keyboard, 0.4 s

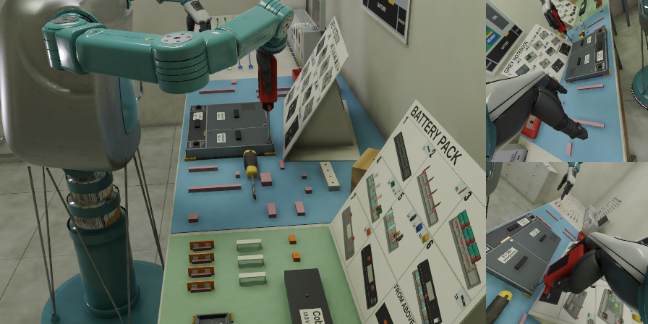R 37 437 1282, 0 100 9, 1 -9 100, 36, tips 11 14 124, 20 64 125, 4 66 126. L -156 456 1736, 0 100 0, -66 0 75, 61, tips 15 6 124, 15 -96 127, 6 -43 74. Base. Camera 624, -2 45 89, 100 5 0

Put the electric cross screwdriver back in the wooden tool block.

R> a3 r2 s1 q20 x15
